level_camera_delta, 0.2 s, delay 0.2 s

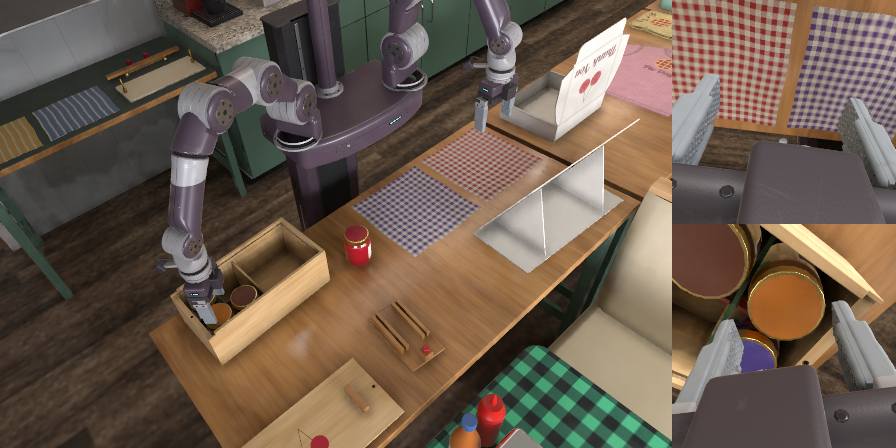R -389 948 689, 1 100 0, -5 0 -100, 71. L 342 810 1144, 0 100 0, -80 0 -61, 94. Base. Camera 1092, -7 71 70, 99 10 0

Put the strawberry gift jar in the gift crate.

R516480508500500500508 L500500500 B500500500
